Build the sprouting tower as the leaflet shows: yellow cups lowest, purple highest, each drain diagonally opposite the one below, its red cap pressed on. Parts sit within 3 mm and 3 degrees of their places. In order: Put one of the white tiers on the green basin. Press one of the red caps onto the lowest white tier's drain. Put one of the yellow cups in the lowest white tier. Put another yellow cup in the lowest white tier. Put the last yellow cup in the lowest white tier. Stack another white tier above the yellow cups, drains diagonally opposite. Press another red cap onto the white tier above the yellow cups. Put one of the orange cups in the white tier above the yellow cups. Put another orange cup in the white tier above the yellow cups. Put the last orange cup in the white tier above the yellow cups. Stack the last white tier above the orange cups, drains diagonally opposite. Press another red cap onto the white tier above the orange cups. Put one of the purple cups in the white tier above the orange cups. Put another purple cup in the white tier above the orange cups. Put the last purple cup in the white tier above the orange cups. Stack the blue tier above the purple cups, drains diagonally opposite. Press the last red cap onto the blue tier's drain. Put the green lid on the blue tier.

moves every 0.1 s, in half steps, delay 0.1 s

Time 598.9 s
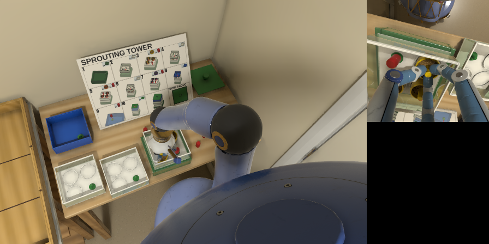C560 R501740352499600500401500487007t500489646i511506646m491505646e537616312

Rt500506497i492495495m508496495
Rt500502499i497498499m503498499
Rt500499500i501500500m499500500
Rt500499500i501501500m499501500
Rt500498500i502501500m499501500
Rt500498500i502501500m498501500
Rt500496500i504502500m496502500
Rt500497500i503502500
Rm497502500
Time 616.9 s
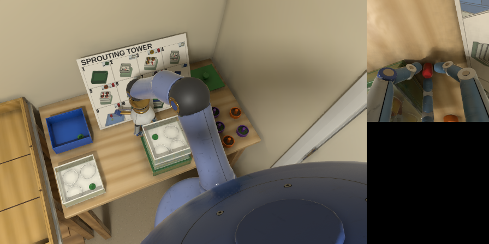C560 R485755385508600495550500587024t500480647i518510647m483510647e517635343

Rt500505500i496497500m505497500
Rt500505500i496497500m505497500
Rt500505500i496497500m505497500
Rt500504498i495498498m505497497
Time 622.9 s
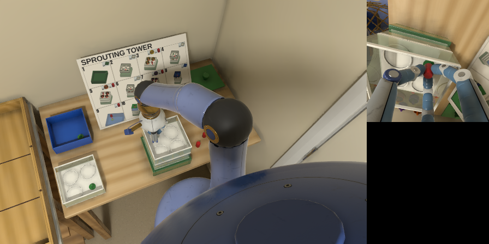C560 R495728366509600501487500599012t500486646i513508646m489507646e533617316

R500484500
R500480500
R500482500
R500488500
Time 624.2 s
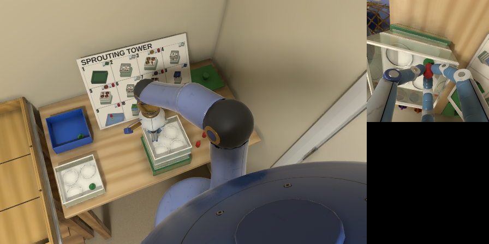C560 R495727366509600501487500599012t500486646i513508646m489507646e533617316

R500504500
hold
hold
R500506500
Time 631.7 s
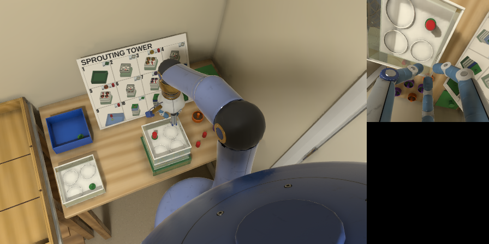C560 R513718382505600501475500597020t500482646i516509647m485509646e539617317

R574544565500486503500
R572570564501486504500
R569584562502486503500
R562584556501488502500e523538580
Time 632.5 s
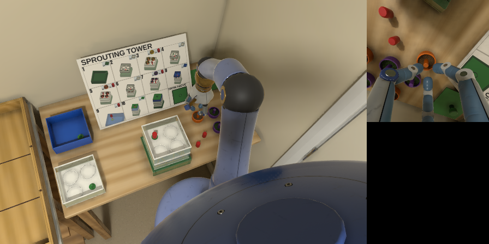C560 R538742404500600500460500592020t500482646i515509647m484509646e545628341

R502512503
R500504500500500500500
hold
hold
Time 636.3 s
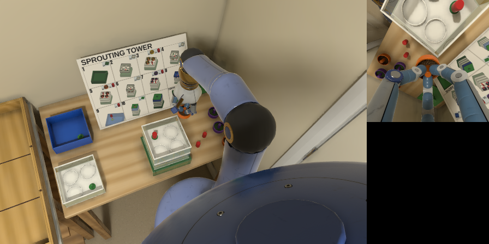C560 R517710380500600501442499582007t500489646i510506647m490506646e543614308

R465540461498492501500
R483562480
R494564492
R499546498
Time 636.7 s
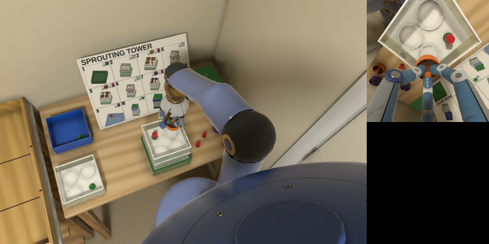C560 R510719373500600501438500579007t500489646i510506647m490506646e541615310

R500524500
R500510500t500507497i491493495m508495496
Rt500506497i492493495m507496496
hold
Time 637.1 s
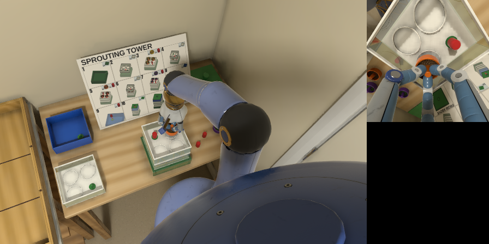C560 R510724373500600500438500579007t500488646i510506647m490505646e541615312

hold
Rm507497497
hold
R500504500
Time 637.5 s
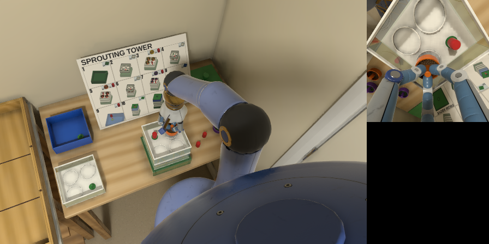C560 R510724373500600501438500579007t500488647i510506647m490506646e541615312

R499510498
R499514498
R499516498
R500514500
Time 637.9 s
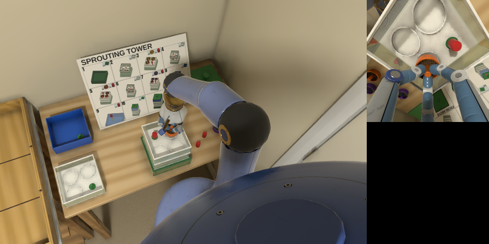C560 R510726372500600501438500579007t500488647i510506647m490506646e540616313

R500508500
R500504500
Rt500508496i491494495m508495495
Ri490493494m509494495
Rt500509496i489492494m510494494
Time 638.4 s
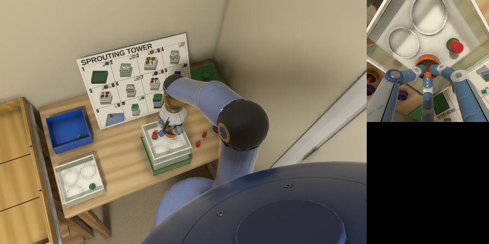C560 R510728372500600501438500579008t500488646i510506647m490506646e540616315

Rt500507497i492494496m507496496
Rt500502499i497498499m503499499
Rt500499500i501500500m499500500
Rt500499500i501501500m499501500
Rt500498500i502501500m498501500
Rt500498500i502501500m498501500
Rt500496500i504502500m496502500
Rm497502500
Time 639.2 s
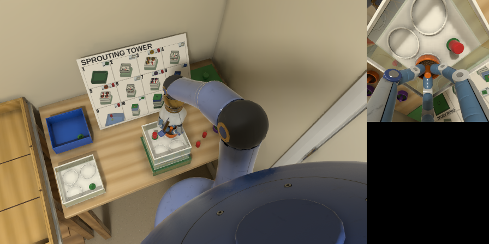C560 R510728372500600501438500579013t500485647i513507647m488507646e540616315

hold
hold
R500496500
R500484500
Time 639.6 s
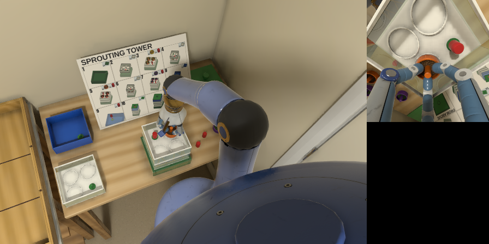C560 R510728372500600501438500579019t500483647i516509647m485509646e540616315

R504470499500498500500m499500500
R520454500500496500500
R540448504500494500500
R569468507497490500500
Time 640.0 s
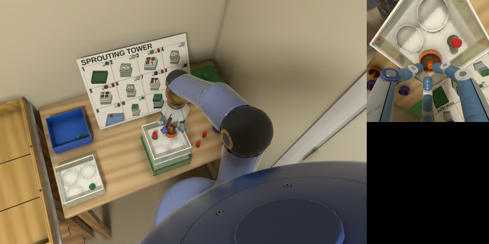C560 R514719373500600501436499577020t500482647i516509647m484509646e542614308

R595496509499486498500
R612524509500484500500
R615542506500484500500
R616556508499484498500
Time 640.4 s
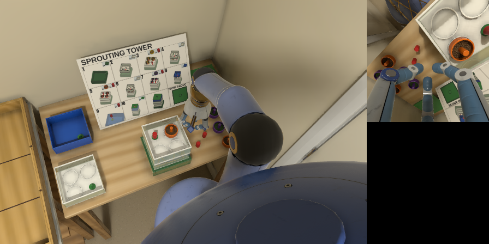C560 R535722374499600500428499570020t500482647i516509647m484509646e545614307

R616566508500484497500
R613568508500484497500
R608566507500486497500
R591560507500488497500
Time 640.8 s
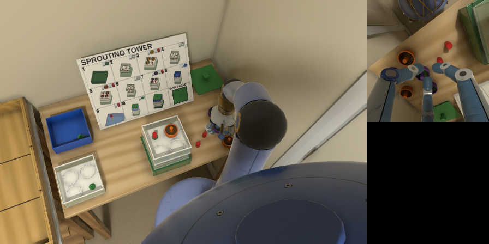C560 R559736375499600500421500561020t500482647i516509647m484509646e550617318

R567550504502490499500
R540538504
R521526502
R508514501500500497500
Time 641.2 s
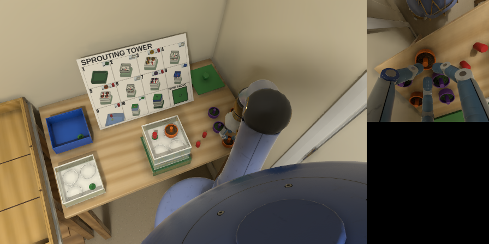C560 R569745376499600500418499557020t500482647i516509647m484509646e555620326

hold
hold
hold
R500508500t500497500i502502499m498501500
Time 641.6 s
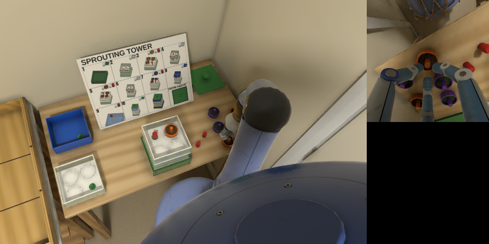C560 R569745376500600500418500557020t500482647i516509647m484509646e555620326

R499518498m498502500
R497526500
R498528501m499501500
R500522500
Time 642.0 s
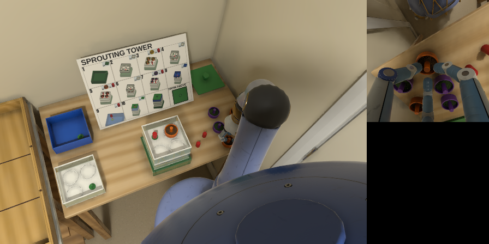C560 R569750376500600500418500557025t500480647i517510646m482510646e556622330

R500514500
R500506500
hold
hold
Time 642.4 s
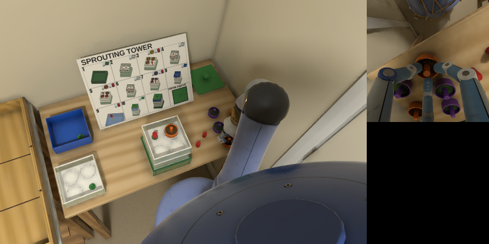C560 R569752376500600500418500557025t500480647i518510646m482510646e556623332

Rt500503500i498499500m502499500
Rt500505500i497498500m504498500
Rt500505500i497498500
Rt500505500i496498500m504498500
Rt500505500i496498500m504497500
Rt500505500i496498500m504497500
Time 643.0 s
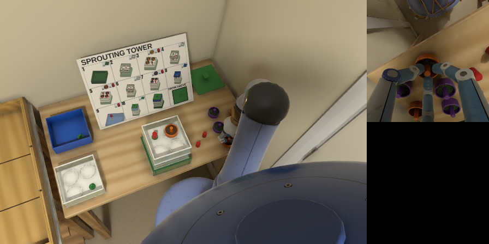C560 R569752376500600500418500557016t500485647i515509646m486508647e556623332

Rt500505500i496498500m504497500
Rt500501500i498499500m505498500
Rt500502498i498498498m503499498
Rt500506497i493496496m507496496
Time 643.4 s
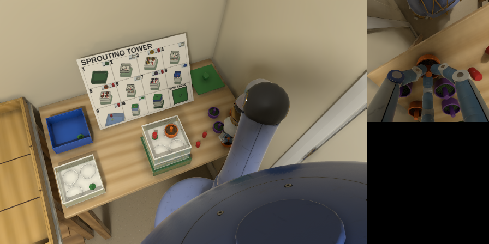C560 R569752376500600500418500557009t500488647i512507647m489506647e556622332

Rt500509495i489494493m510494493
Rt500509496i489494494
Rm510494494
hold
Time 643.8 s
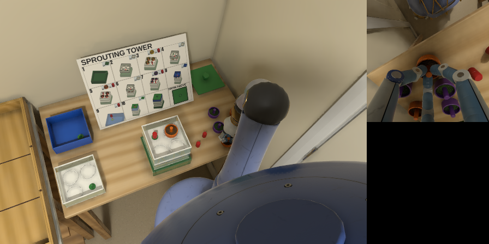C560 R569752376500600500418500557007t500490646i511507646m490506646e556623332

R500496500
R497484500500498500500i490493494
R489468498
R467444489500496500500
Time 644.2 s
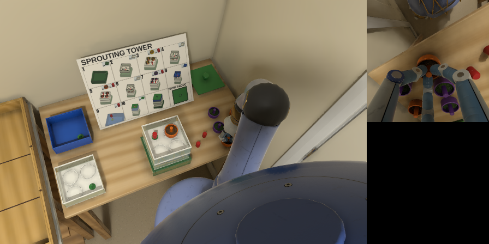C560 R569750376500600500418500557007t500490646i511507646m490506646e556622331

R443424479500494500500
R423414471500490500500
R409412469498490501500
R402412466498488501500
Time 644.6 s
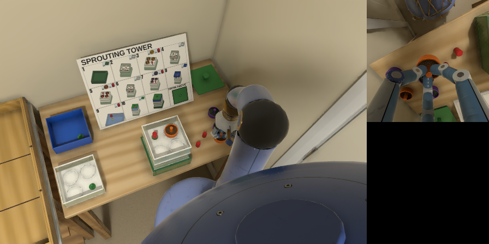C560 R553732371501600501415500552007t500490646i511507646m490505646e548615310

R402412466498488501500
R404416465498488501500
R404424465497488502500
R403442464497488502500
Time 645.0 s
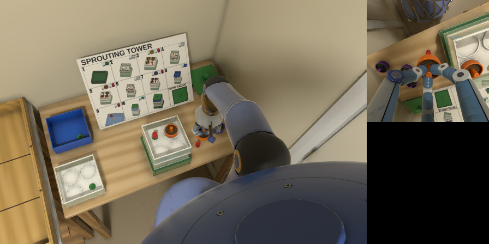C560 R536716365501600501411500545007t500490646i511507646m490505646e546613296

R404464465498488501500
R421498473498490501500
R444530481
R471556491498498504500
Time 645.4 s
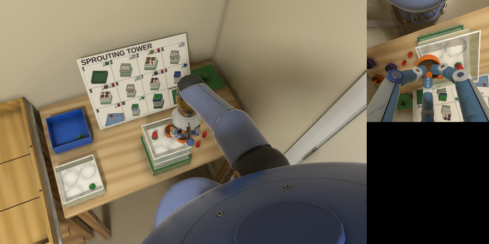C560 R518712359501600501408501539007t500490646i511506646m490505646e545613290

R489564495500498503500
R498550497
R499530498
R500514500
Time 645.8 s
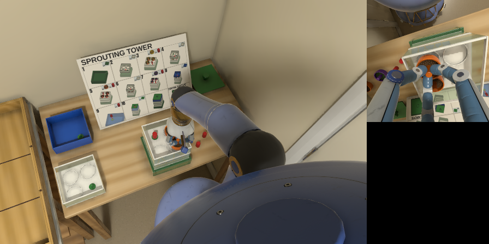C560 R516723358500600500407500538007t500490646i511506646m490505646e544613297

R500504500
hold
hold
R503506500
R504512499
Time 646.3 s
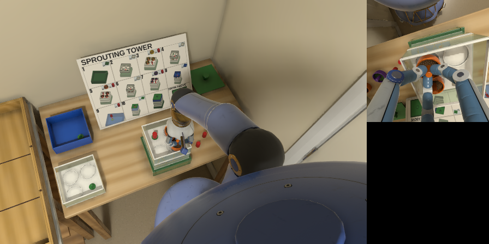C560 R516724358500600500407500538007t500490646i511506646m490505646e544613298

R504514499
R503514500
R501512502i489495495m511496495
R500510500
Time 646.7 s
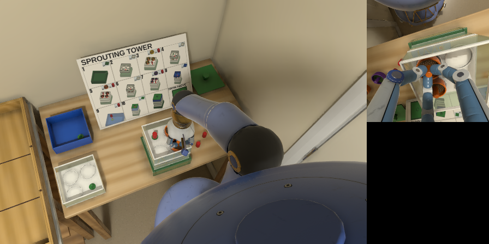C560 R516727358500600500407500538007t500490646i511506646m490505646e543613300

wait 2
Ri490494494m511494494
hold
Rt500506497i492495496m508496495
Rt500502499i497499499m503499499
Rt500499500i500501500m500501500
Rt500499500i501501500m499501500
Rt500498500i502501500m499501500
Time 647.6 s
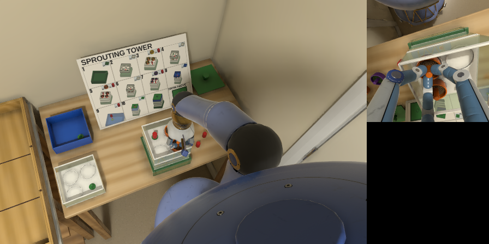C560 R516728358500600500407500538010t500489646i512508646m489507647e543614300

Rt500498500i502501500m498501500
Rt500494500i504502500m496502500
hold
Ri502500500
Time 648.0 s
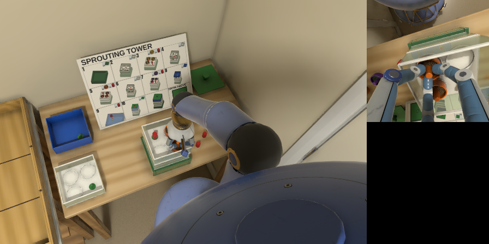C560 R516728358500600500407500538018t500484646i515510646m486508647e543614301

Rt500498500
R501498502
R501486502
R501470502
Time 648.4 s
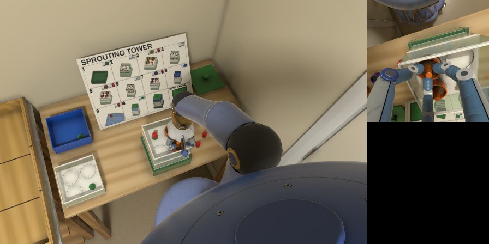C560 R516727358500600500407500538020t500482646i516509646m484509647e543613300

R508450504
R516440513500498500500
R536458530500496500500
R556486551500494500500
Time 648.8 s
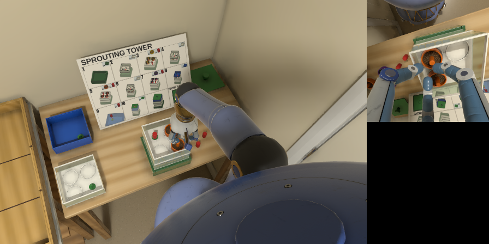C560 R520717361500600501407499537020t500482646i516509646m484509647e545613294

R576514569499494498500
R586530576499492498500
R592540577500492500500
R596544579502492499500
